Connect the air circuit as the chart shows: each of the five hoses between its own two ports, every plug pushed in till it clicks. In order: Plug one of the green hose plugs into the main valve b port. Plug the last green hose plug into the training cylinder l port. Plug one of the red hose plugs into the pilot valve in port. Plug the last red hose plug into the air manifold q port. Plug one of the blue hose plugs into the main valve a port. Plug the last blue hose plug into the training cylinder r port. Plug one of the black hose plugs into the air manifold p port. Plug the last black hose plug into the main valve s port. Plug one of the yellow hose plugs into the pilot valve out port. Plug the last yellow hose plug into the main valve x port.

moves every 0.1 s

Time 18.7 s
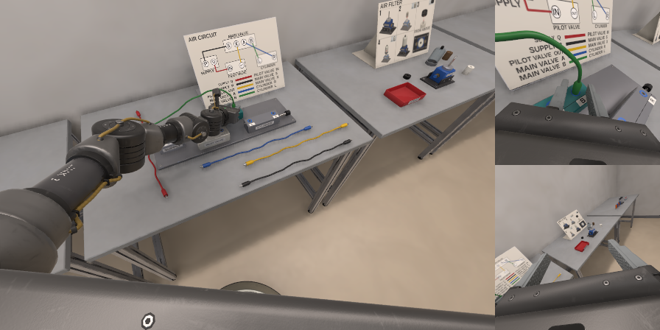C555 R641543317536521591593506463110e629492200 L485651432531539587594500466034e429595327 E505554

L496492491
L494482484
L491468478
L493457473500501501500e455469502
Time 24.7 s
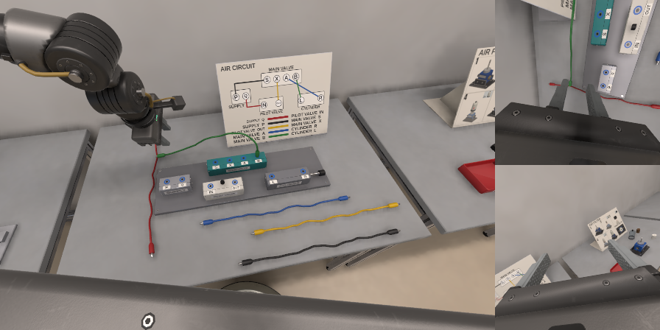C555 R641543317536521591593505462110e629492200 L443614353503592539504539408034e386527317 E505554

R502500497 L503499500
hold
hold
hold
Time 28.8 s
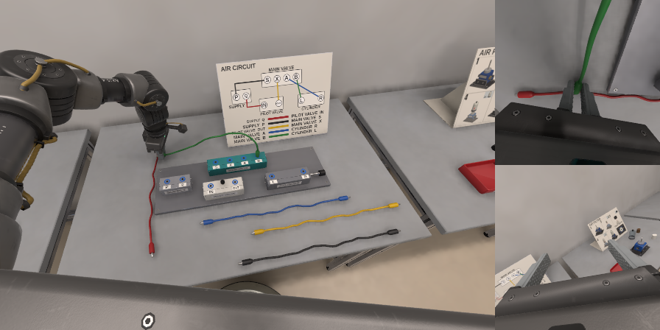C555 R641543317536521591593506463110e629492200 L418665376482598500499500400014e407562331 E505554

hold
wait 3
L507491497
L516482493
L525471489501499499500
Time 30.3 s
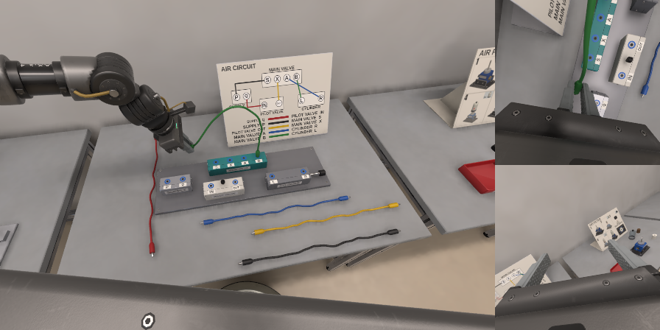C555 R641543317536521591593505463110e630492200 L457635359533592522523515404014e381552319 E505554

L561490475507492467500e478536483
L561496474505493467500e487545486
L560500475504493467500e494555487
L557505476503494470500e503561489
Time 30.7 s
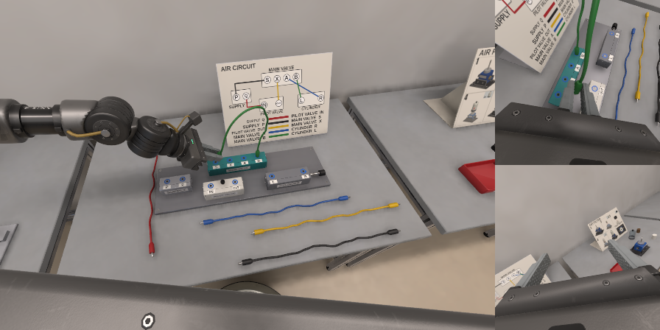C555 R641543317536521591593506463110e629492200 L481633349566567533538508408014e376568314 E505554

L553509478503496475500e512561491
L547513480502497483500e519553496
L538516484501498490500e523542499
L529517488e521530501
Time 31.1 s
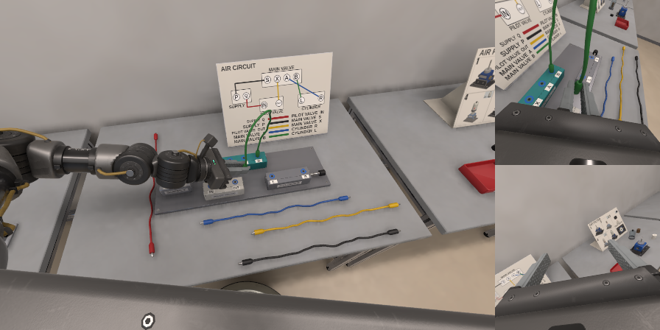C555 R641543317536521591593505463110e629492200 L498636342578549538543501410014e382588312 E505554

L519515491e516520501
L509510495e509510501
L503504498
hold
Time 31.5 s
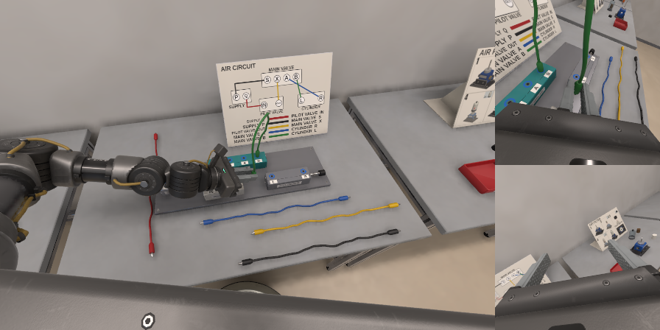C555 R641543317536521591593506463110e629492200 L505641339579547538544500410014e387594313 E505554

L500500500
hold
hold
L509502504501500499500
L518504508
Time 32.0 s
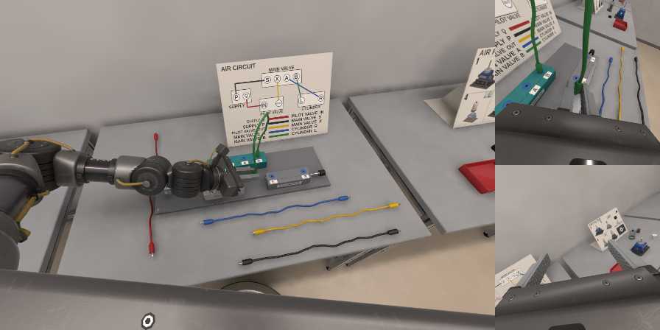C555 R641543317536521591593505463110e629492200 L507642340580546538543500410014e388594313 E505554

L523505510501500498500
L525505511
L528507512
L529508513
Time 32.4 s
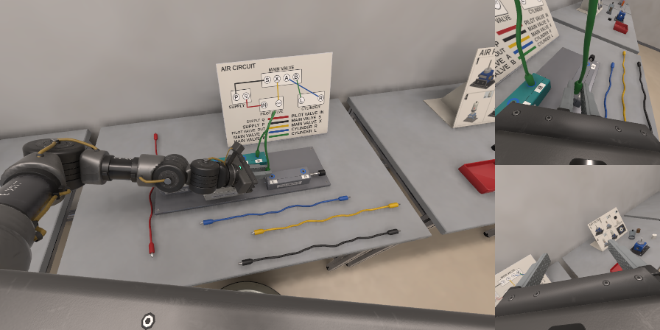C555 R641543317536521591593506463110e629492200 L518645345581545539543500410014e397598316 E505554

L520509508
L508510503
L500509500
L499508500
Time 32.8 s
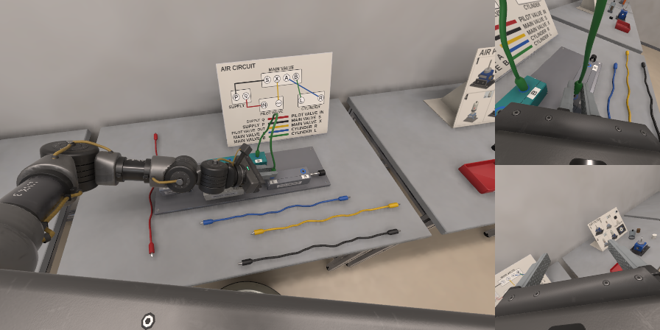C555 R641543317536521591593506463110e629492200 L521648346580545539543500410014e402601317 E505554

L499508500
L500510500
L500513500
L500517500
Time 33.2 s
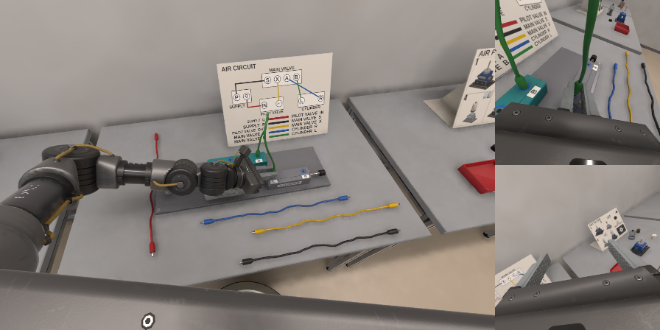C555 R641543317536521591593505463110e630492201 L521649347581543540544500410014e403603317 E505554

L500521500
L501524500
L502519500
hold
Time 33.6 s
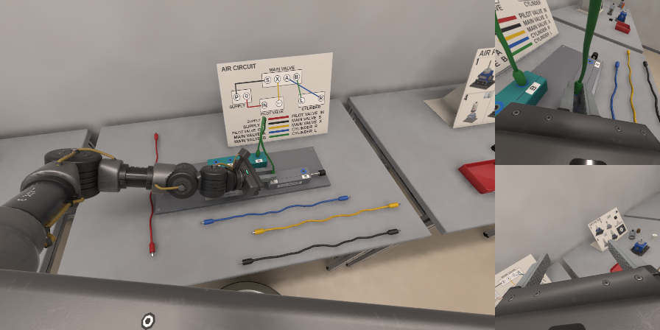C555 R641543317536521591593505463110e630492201 L521652347582542540544500410014e403605316 E505554

L501508500
L501504500
L501503500
hold
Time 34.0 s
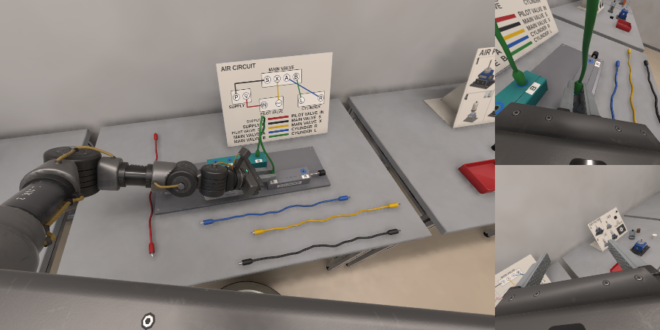C555 R641543317536521591593506463110e629492200 L521652347581544539544500410014e403604316 E505554

hold
hold
hold
L501500499
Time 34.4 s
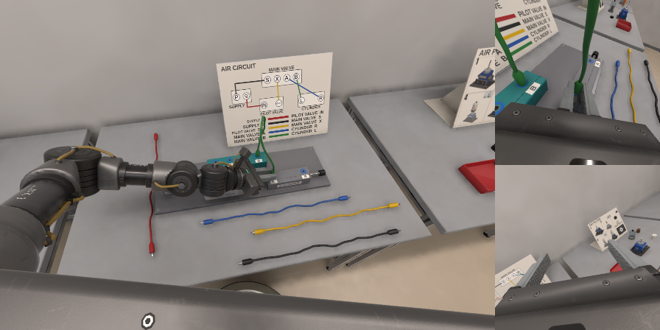C555 R641543317536521591593505463110e629492200 L521652347581544539544500410014e403604316 E505554

L501498499e501495504
hold
hold
hold
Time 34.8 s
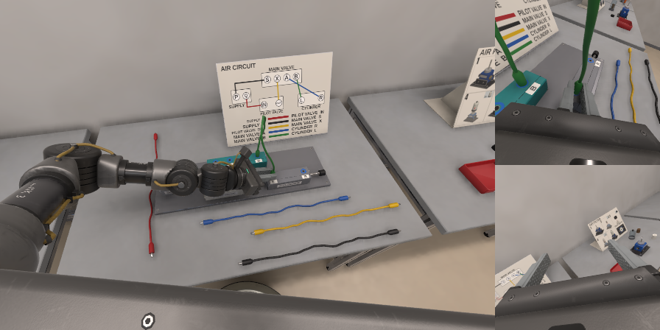C555 R641543317536521591593505463110e629492200 L521651346580545539544500410014e403602316 E505554

L501499500500500499512
L501500500501500500521
hold
hold
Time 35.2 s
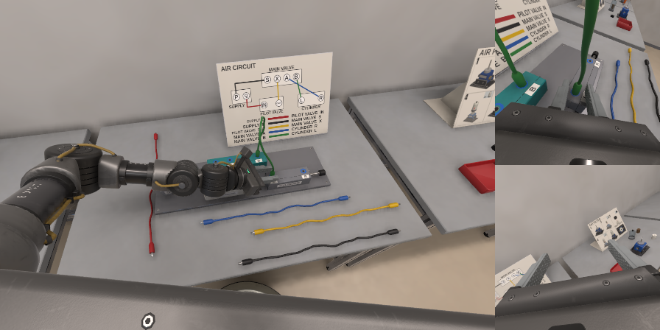C555 R641543317536521591593506463110e629492200 L521651347580545539544501410034e403603317 E505554

hold
L498500499
L493495497
L487488494
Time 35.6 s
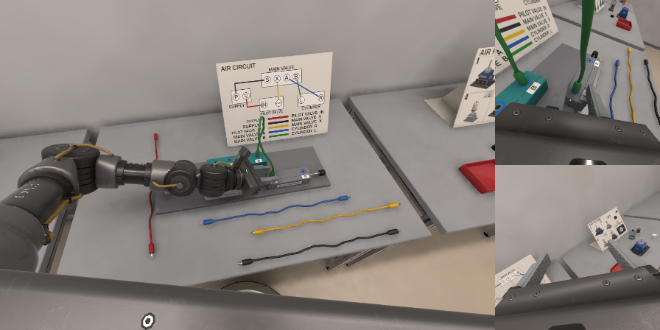C555 R641543317536521591593506463110e629492200 L520651346580545539544501410035e402602316 E505554

L482479492
L481473490
L483469492
L486468493
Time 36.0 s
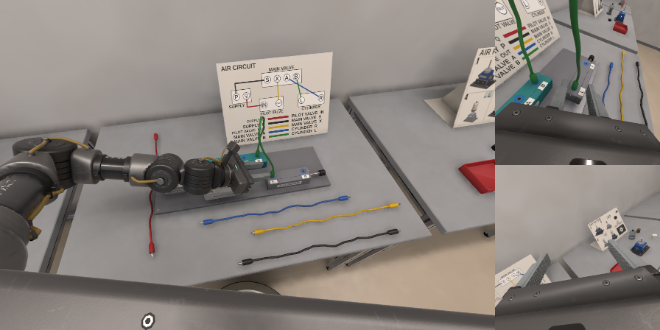C555 R641543317536521591593505463110e629492200 L513639342580545540544501410035e394597316 E505554

L489471495
L493477496
L496487498
hold
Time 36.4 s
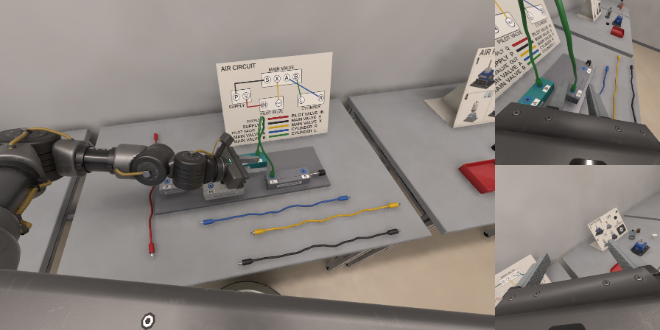C555 R641543317536521591593506463110e629492200 L510632341580545540544501410035e390590316 E505554

hold
hold
B495500500
B483500500
B470500500
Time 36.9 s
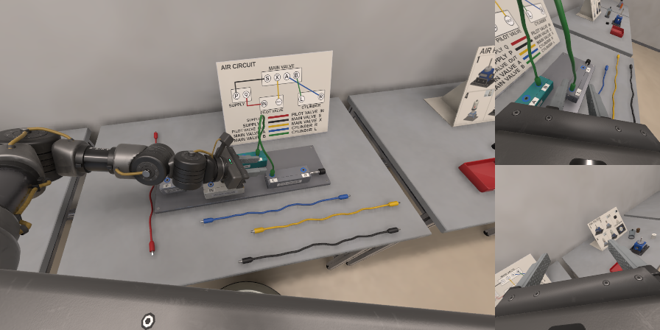C556 R641544316536522591593505463110e629492198 L510632340580545539544501410035e389590314 E505554

B464500500
B469500500
B484500500
L500503506499500500500
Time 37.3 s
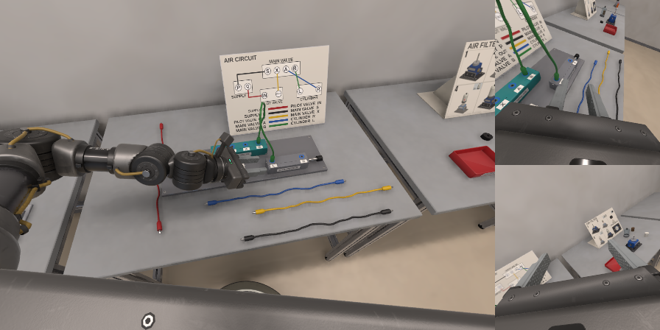C555 R641542317536520591593506463110e629492203 L510631342580544540544502410035e390591320 E505554

hold
hold
L500498497
hold
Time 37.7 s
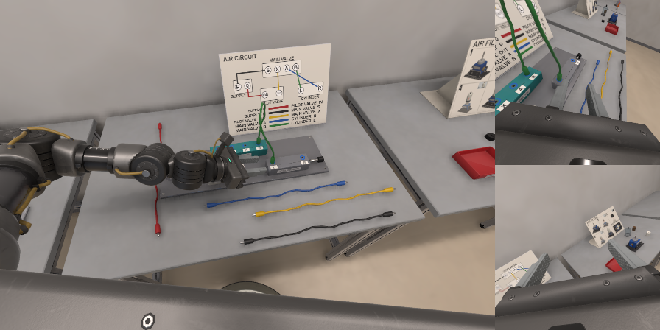C556 R641543317536521591593505463110e629492199 L510632341580545539544501410035e390590315 E505554

hold
hold
hold
hold
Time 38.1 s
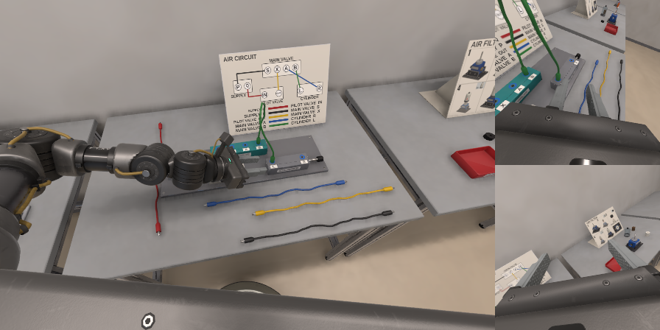C555 R641543317536521591593506463110e629492200 L510632341580545539544501410035e390590316 E505554

hold
L494503494493500501500
L486508492486499503500
L476506489477497505500
